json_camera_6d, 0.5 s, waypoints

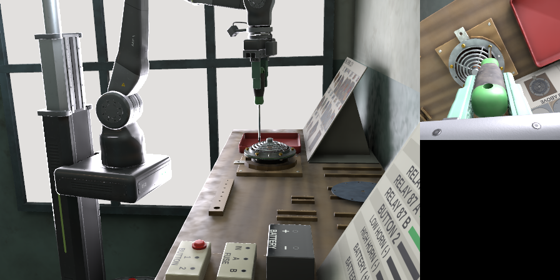R 138 -156 1293, 3 97 23, 52 -21 82, 31. Base. Camera 378, -4 -97 -23
{"arm": {"position": [0.138, -0.156, 1.293], "rotation": [-0.852, -0.093, 0.516, 0.523, -0.214, 0.825], "gripper": 0.031}, "base": [0.000, 0.000, 0.000]}

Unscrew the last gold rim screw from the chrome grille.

{"arm": {"position": [0.138, -0.166, 1.290], "rotation": [-0.852, -0.093, 0.515, 0.522, -0.214, 0.825], "gripper": 0.021}, "base": [0.000, 0.000, 0.000]}
